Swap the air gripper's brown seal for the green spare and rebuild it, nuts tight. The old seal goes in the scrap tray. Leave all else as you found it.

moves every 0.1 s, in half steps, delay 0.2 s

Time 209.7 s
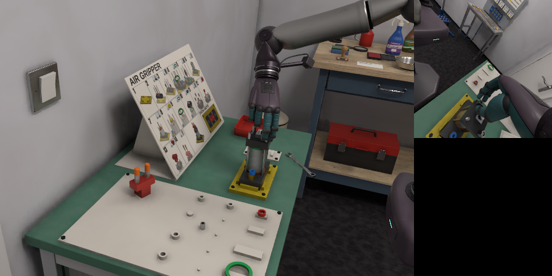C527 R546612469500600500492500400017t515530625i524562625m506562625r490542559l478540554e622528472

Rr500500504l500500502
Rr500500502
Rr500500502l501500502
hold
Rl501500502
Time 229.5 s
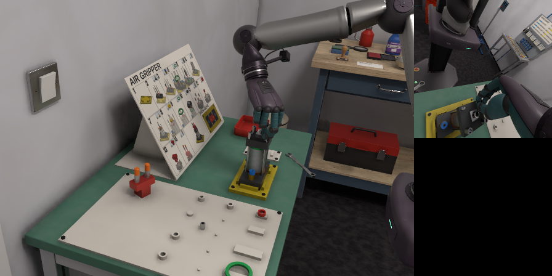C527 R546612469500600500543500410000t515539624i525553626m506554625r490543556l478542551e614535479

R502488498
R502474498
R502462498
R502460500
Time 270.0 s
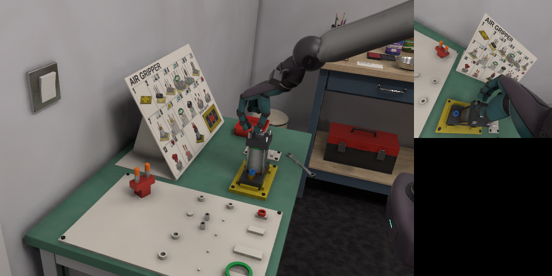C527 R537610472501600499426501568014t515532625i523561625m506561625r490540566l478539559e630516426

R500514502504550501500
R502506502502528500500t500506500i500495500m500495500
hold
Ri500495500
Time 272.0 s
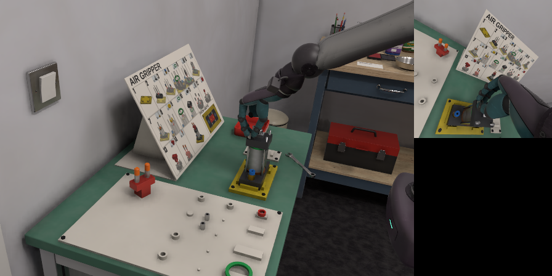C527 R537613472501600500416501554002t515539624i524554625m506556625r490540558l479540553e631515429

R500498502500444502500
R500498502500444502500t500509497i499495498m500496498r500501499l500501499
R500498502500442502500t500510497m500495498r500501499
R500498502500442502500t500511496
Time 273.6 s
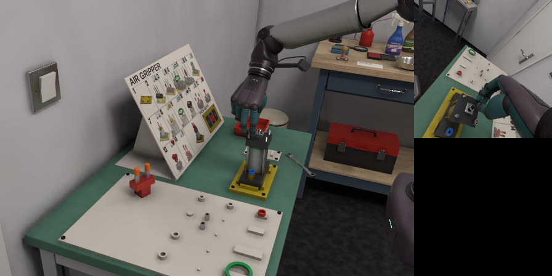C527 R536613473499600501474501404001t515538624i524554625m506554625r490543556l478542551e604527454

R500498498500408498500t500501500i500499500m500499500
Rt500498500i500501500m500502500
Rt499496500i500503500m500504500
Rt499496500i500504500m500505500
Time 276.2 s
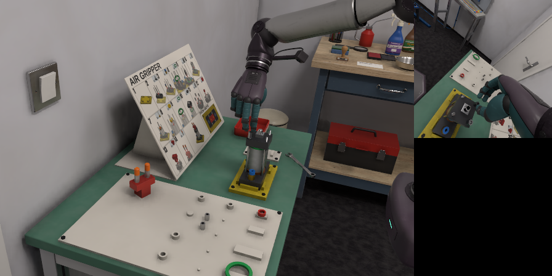C527 R536608472501600501447501415014t515533624i524561625m506561625r490540566l479539559e612522449

R504498501500642502500
R504498501499628504500
R504498501501614504500
R502498498502600502500e548490454
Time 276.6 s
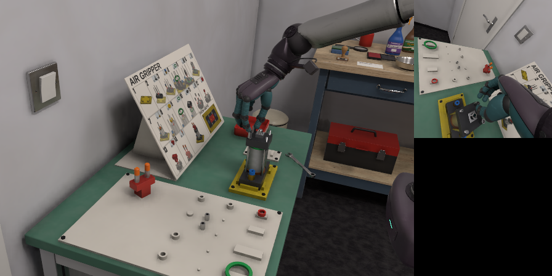C527 R537608472502600500403502477014t515533624i524561625m506561625r490540566l479539559e626516437

R502496498502588502500
R498496498502580502500e520498466
R498496500501574504500
R498502500502574502500e494502465
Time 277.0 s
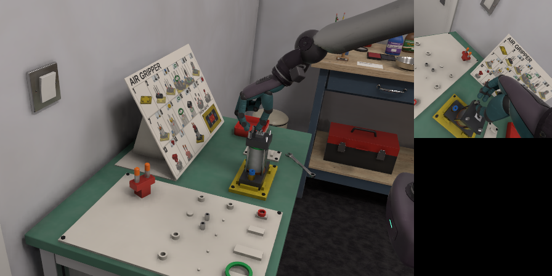C527 R537608472502600499404502529014t515533624i524561625m506561625r490540566l479539559e633515431

R498506500502576502500
R498510498502578502500
R498512500504580502500
R500518502504582502500
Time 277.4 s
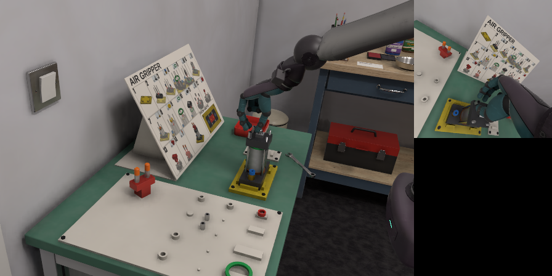C527 R537610472501600499424501565014t515533624i524561625m506561625r490540566l479539559e631516426

R500516502502570500500e442518436
R500512502502546500500
Rt500505500i500496500m500496500
hold
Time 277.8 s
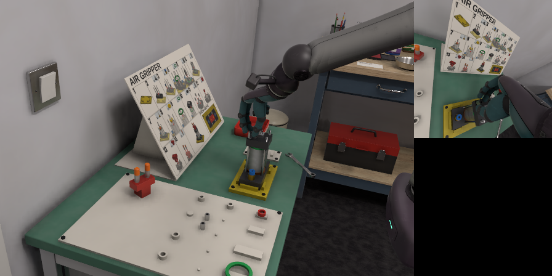C527 R536612472500600500453500588014t515533624i524561625m506561625r490540566l479539559e623518417

Rt500505500i500495500
Rt500505500i500495500m500496500
Rt500500499i500495500m500498500
Rt500499500i500495500m500501500
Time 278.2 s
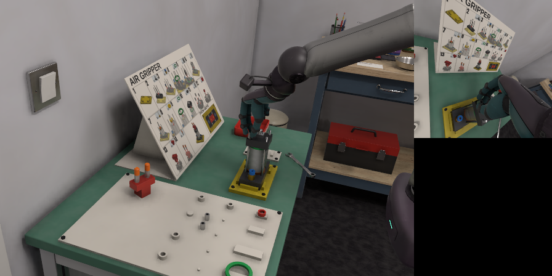C527 R536613472500600500457500590005t515537625i524556625m506557625r490540566l479539559e621518415

Rt500505498i499499499m500499499
Rt501510497i499498498m500496498r500500498l500500499
Rt501511497i499497498r500500497l501500497
R504498501t500509498
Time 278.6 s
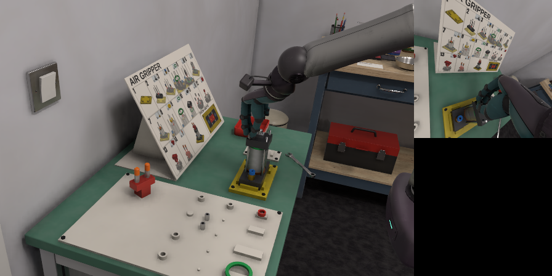C527 R536613472500600500457500590003t515538624i524554625m506557625r490540565l479539559e621518415

R504498501500488500500t500508498i499496499r500500497
R504498502500468500500r500500497l500500498
R504498502500450500500l500500498
R504498502500442502500r500500497l500500498
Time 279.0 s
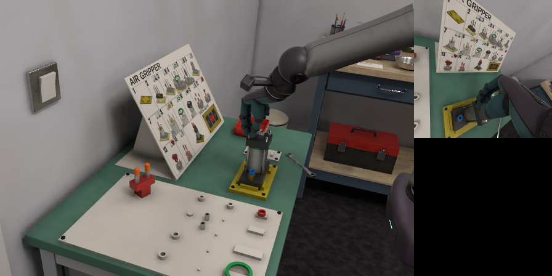C527 R536613472500600500451500587002t515539624i524554625m506557625r490540562l479540556e623518417

R504498502500442502500m500495498r500500497l500501498
R502498502500442502500
R502500502500444500500r500501498l500501498
R502498502500444500500l500501498
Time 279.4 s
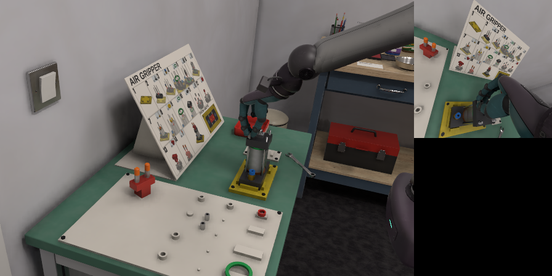C527 R537613472500600500427500568002t515539624i524554625m506557625r491540559l479540553e628516424

R502498502500444500500
R502498502500444502500t500509497r499501499l500501499
R502498502500444502500
R502498502500444502500t500510497r499501499
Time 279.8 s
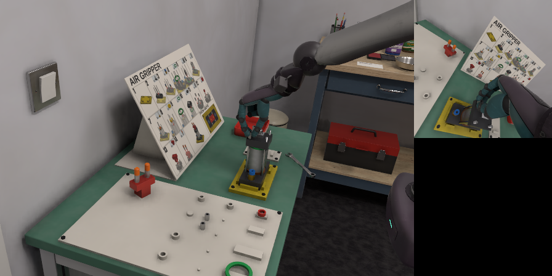C527 R537613472501600500410501543002t515539624i524554625m507557625r490541557l478541551e630515429

R500498502502444502500t500511496i499495498m499494497r500502499
R500498502502442502500
R500498502500440502500
R500498502500438502500m500495498
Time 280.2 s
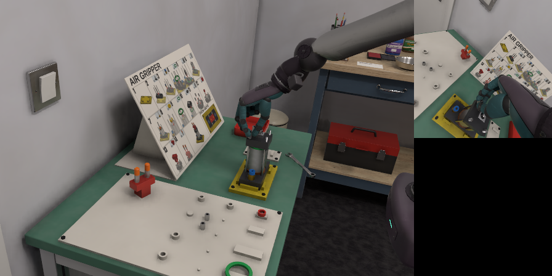C527 R537613472501600500401501514001t515539624i524554625m506556625r490543556l478542551e629516432

R500498502500432502500
R500498500500424502500
R500498500500410500500
R498498500500394500500
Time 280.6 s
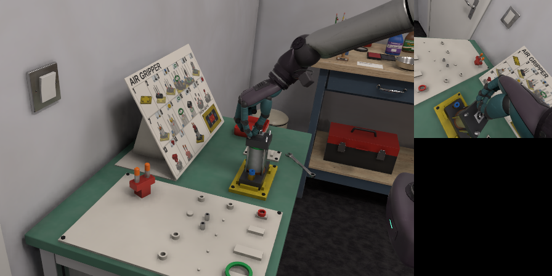C527 R537613473500600500402500478000t515539624i524553625m506555624r490543556l478542551e624517437

R498498500500378500500
R500498500498366500500e405544562
R500498500498356500500t501512496i499497499m500498499
R500500498498352498500
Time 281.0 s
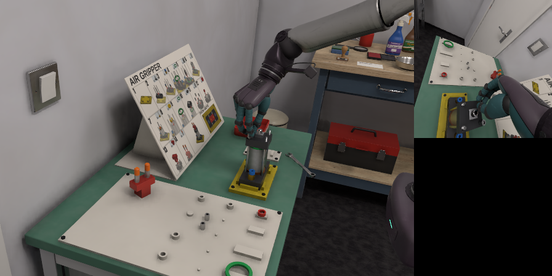C527 R536613473500600501433501425000t515538624i524553625m506554624r490543556l478542551e612521445

R500500498498350498500
R500498498500350498500
R500498498500374498500t500506498i499498499m500499499
R501498496500418498500t500499500i500499500m500499500
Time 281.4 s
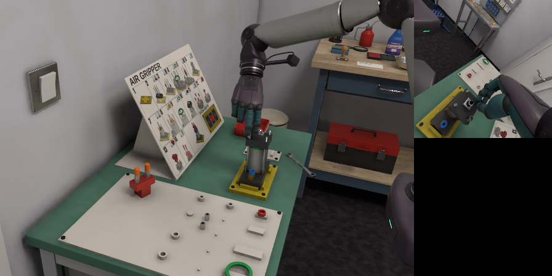C527 R536613473499600501508501400000t515539624i524554625m506555624r490543556l478542551e599530454

R501498496501458496500t500497500i500502500m500502500
Rt500495500i500504500m500504500
Rt499496500i500504500m500506500
Ri500503500m500503500
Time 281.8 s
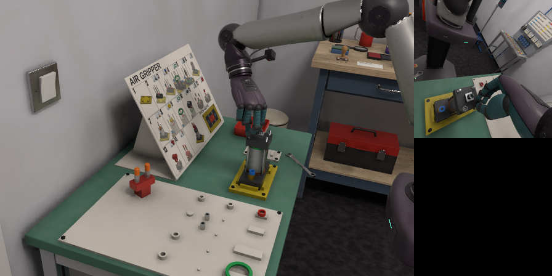C527 R536612473499600500542500409006t516535624i525556625m506556624r490543556l478542551e594534455

Ri500503500r500499502l500499501
R504500502500500500500m500501501r500497503l501498503
Ri499502500r500498506l501497504
Rr500500504l501499505
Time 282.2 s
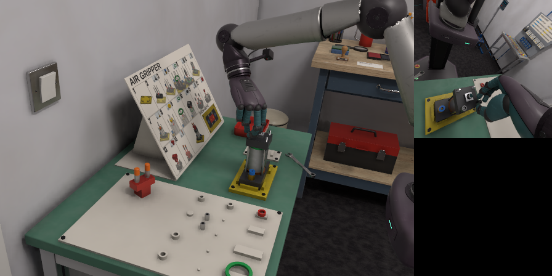C527 R536612472500600500543500410012t515533625i524560625m506560624r490542558l478541552e593534455

Rm500501500r500500503l500499504
Rr500500502l500500503
Rr500500502
Rr500500502l500500502
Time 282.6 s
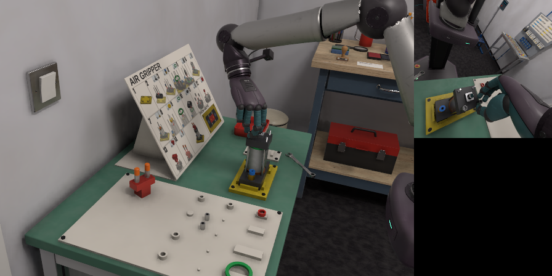C527 R536612473500600500543500410014t515533625i524561625m506561625r490541563l479539558e593534455

Rr500500502
R502494498500510500500r500500502
R502484498500528500500e511488491
R504476501500558500500r500499501e528476487
R504472501500594500500e551460478
R504476501500624502500e571450469
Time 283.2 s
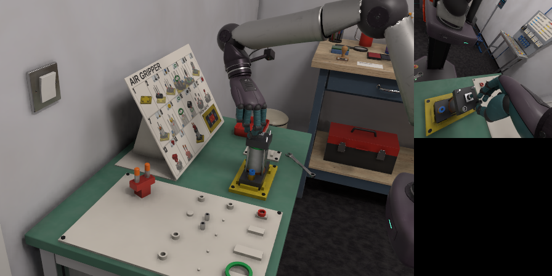C527 R536611473500600500535500406014t515533625i524561625m506561625r490541565l478539559e595532454

R504484501500642502500
R504490501500648502500
R504494501498650502500
R504496501498650502500
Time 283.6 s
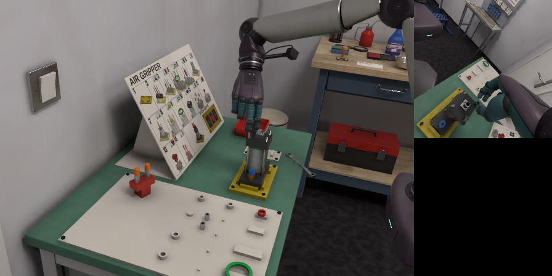C527 R536608472500600501471501404014t515533625i524561625m506561625r490540566l478539559e607524448

R504498501500648502500
R504498501500640502500
R504498501502626502500
R504498499502612502500
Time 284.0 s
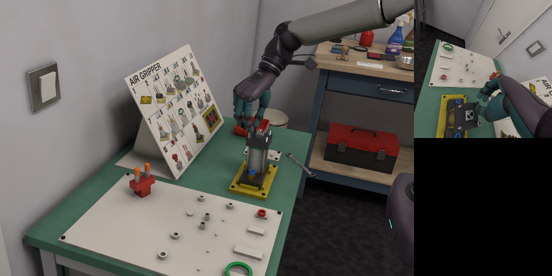C527 R536608472501600500410501455014t515533625i524561625m506561625r490540566l478539559e623517438

R502498498502598502500e551492460
R500498498501586504500
R498496498501578504500e518498466
R498498498502576502500
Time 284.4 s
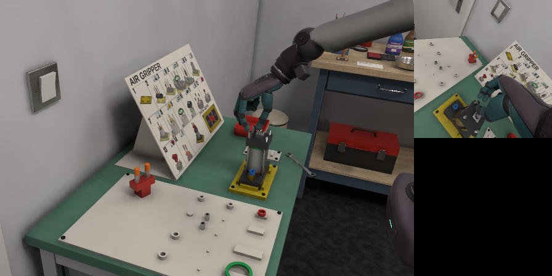C527 R537608472502600499401502516014t515533625i524561625m506561625r490540566l478539559e632515431

R498502498502576502500
R498506500502578502500e478504455
R500510502504576502500
R500514502504578501500
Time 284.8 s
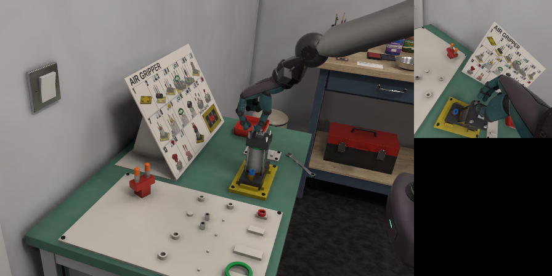C527 R537609472501600499416501554014t515533625i524561625m506561625r490540566l478539559e631515426

R500518502502580500500
R500516500502564502500
R500510500502540502500t500503500i500498500m500498500
Rt500506500i500495500m500496500
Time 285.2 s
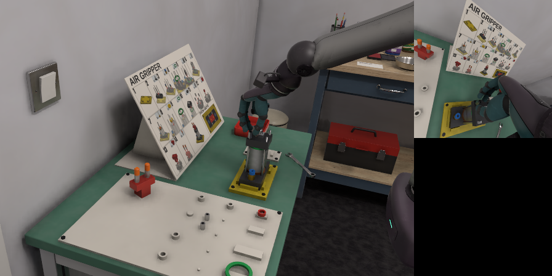C527 R537611472500600499446501584014t515533625i524561625m506561625r490540566l478539559e623518416

Rm500496500
Rt500505500i500495500m500496500
Rt500501500i500495500m501500500
Ri500495500m500501500
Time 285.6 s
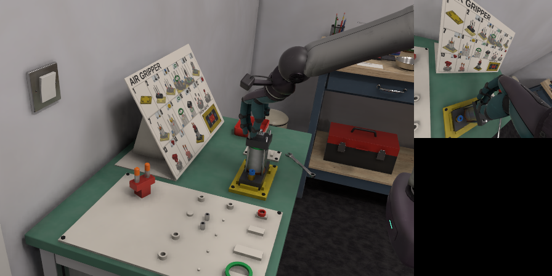C527 R536612472499600500457500590006t515537625i524557625m506558625r490540566l478539559e621519413

Rt500504498i500499499m500498499
Rt501509497i499498498m499495498r500501499l501500499
Rt501510497r500500497l501500497
R504498502500484500500i499497499
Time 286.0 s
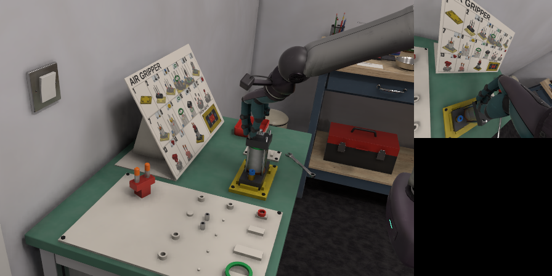C527 R536612472500600500457500590004t515538625i524554626m506558625r490540566l478539559e621519413

R504498502500464500500r500500497
R504498502500448500500r500500497l501500497
R504498502500442500500r500500497
R504498502500442500500t500509497i499496498m500496498r500500497
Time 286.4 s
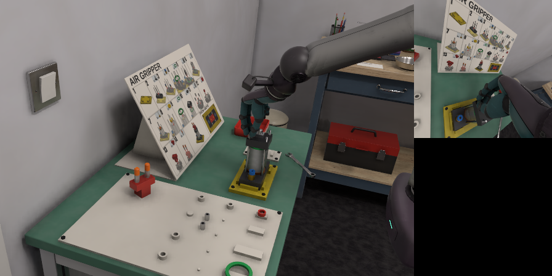C527 R536613472500600500447500585002t516539624i524555625m506557625r490540563l479539557e624518417

R502498502500442500500t499510497i499495498m500495498r500500497l500500498
R502498502500444500500t499511496
R502498502500444502500r500501498l500501498
R501498504500444502500
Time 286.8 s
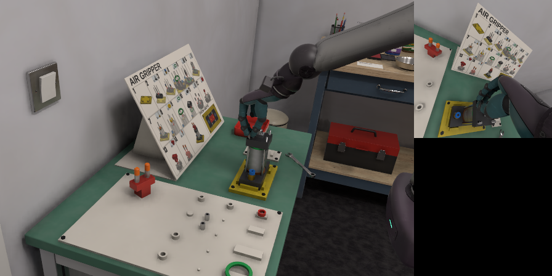C527 R536613472501600500423501564002t516539624i524554625m506557625r491540559l479539553e629516425

R501498504500444502500r499501499
R501498504500444502500r499501499l500501499
R501498504500444502500
R499498504500444502500
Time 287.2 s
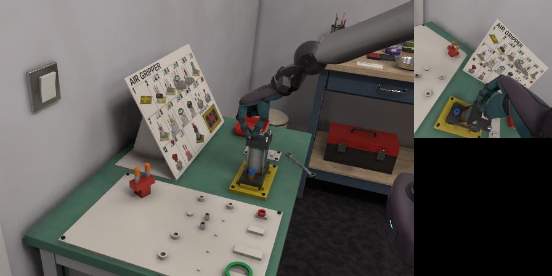C527 R537613472501600500407501538001t516539624i524553625m506557625r490541557l479540552e630515430

R499498504500444502500m500494498r500501499l500501499
R500498502500442502500
R500498502500438502500
R500498502500430502500
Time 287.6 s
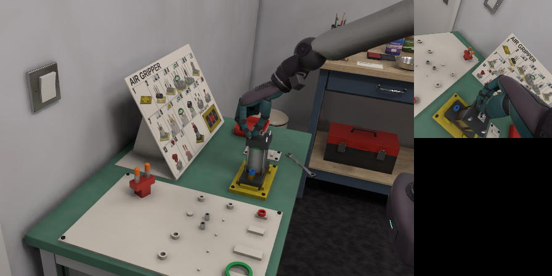C527 R537613472501600500400501508001t516539624i524554625m506557625r490542556l478541551e628516433

R498498502500422502500
R498498502498408500500
R498498502498392500500
R500498502498376500500t498511496r500501500e408538557
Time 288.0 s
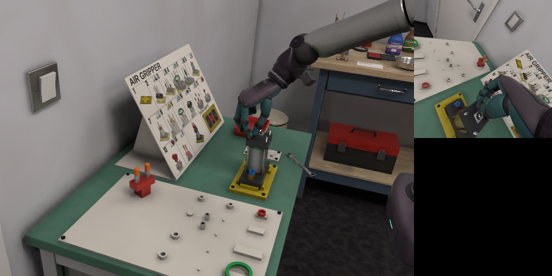C527 R537612472500600501405500470001t516539624i524553625m506557625r490542556l478542551e621517438

R500500500498362500500
R500500500498354500500
R500500500498350498500t497511496i499499500m500495497
R500498498498350498500
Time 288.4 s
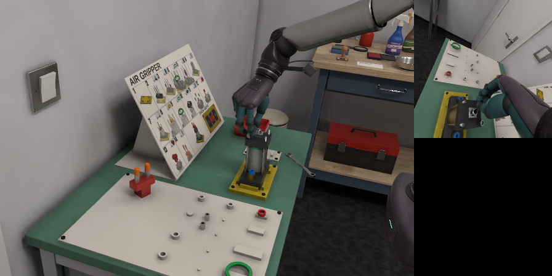C527 R536612473500600502444501417000t516539624i523552624m506556625r490543556l478542551e607524447

R501498496498352498500t497510497i500499500
R501498496498382498500t499504498m500498499
R501498496498426498500t500499500i500500499m500500501
Rt500497500i500502500m500503501
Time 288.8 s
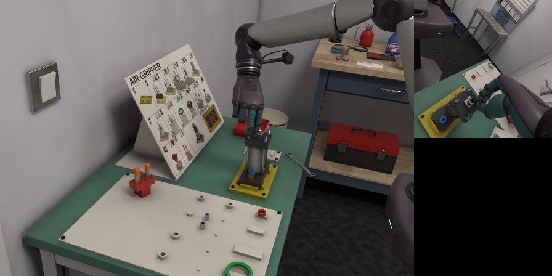C527 R536612473499600501522501402001t516539624i523552625m506556625r490543556l478542551e595532454

Rt499496500i500504500m500505500
Rt499496500i500504500
Rm500502500
R500500498500500498500i500502500
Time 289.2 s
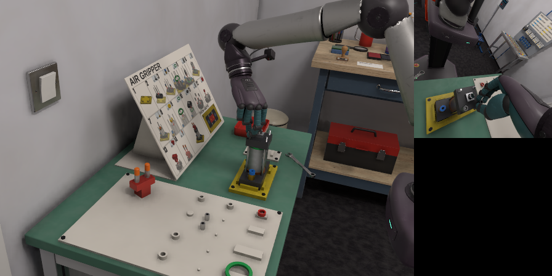C527 R536612473499600500543500410008t517535624i524556625m506560625r490543556l478542551e593533454

hold
hold
hold
Ri500499500
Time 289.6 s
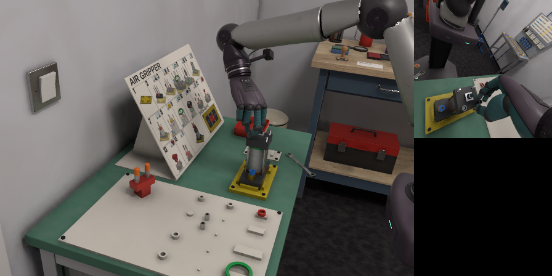C527 R536612473500600500543500410012t516533624i524558625m506561626r490543556l478542551e593534454

hold
hold
R504500502
hold
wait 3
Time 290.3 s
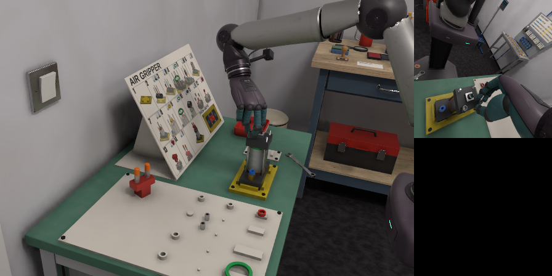C527 R536612473500600500543500410012t516533624i524558625m506561626r490543556l478542551e593534454

R502488498500518500500e505494493
R502478498500542500500e517484490
R502472498500580500500e540468483
R504472501500612500500e562454476
R504480501500634502500i500502500r500499504l500499501
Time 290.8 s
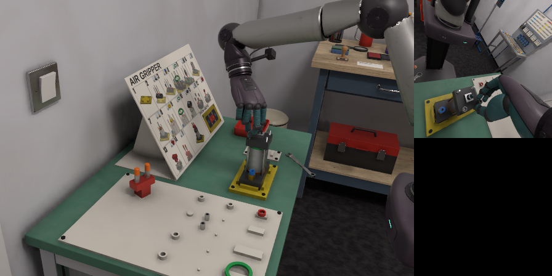C527 R536611473500600500531500405012t516533624i524558625m506561626r490543556l478542551e595532453

R504488501500644502500t499499500i500503500l500498505
R504492501500650502500r500497504l500498504
R504496501498650502500r500499505l501499506
R504498501500650502500i500501501r500499505
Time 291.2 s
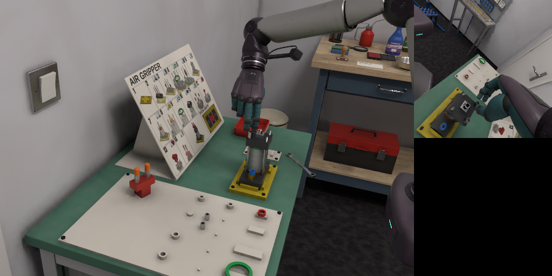C527 R536608473500600501462501408013t516533625i524560625m506561626r490542560l478540553e608523446

R506498501500644502500l501500504
R504498499500632502500l500500502
R504498499500618502500r500500501
R502498498502604502500r500500501
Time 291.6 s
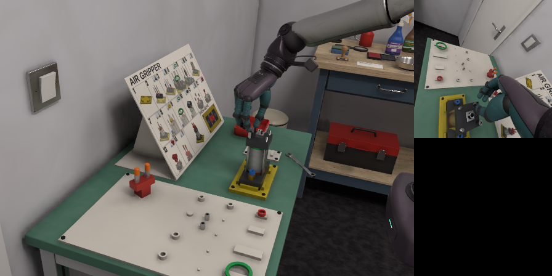C527 R536608473502600500407501464014t515532624i524561626m506561626r490540565l479539559e624517436

R502496498502592502500e543494463
R500496498503582504500
R498496498503576504500e515500466
R498500498502574502500
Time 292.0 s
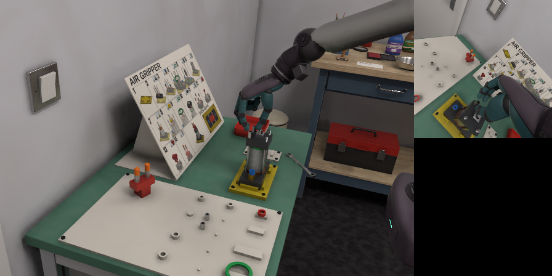C527 R537608473502600499402502521014t515532624i524561626m506561626r490540566l479539559e632515430

R498504500502574502500
R498508500502574500500
R498510502502576500500
R498516502502578502500e443518426
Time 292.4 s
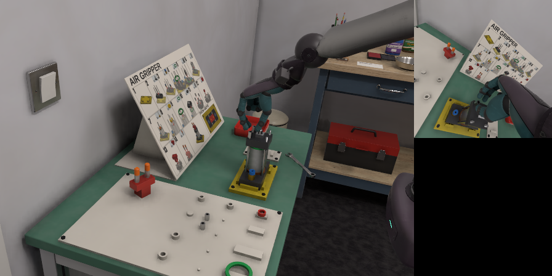C527 R537609472501600499419501558014t515532624i524561626m506561626r490540566l479539559e631516425

R500518502504576502500e436524419
R500514500504556502500e450520435
Re471514462
hold
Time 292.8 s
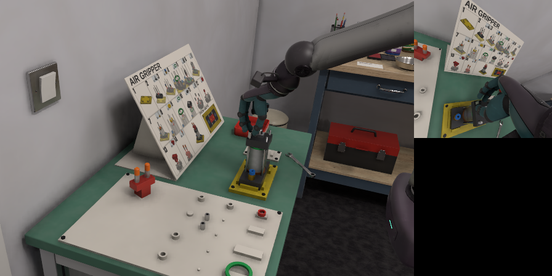C527 R536612472500600500449500586014t515532624i524561626m506561626r490540566l479539559e622518414

hold
hold
hold
Rt500505500i500494500m500495500
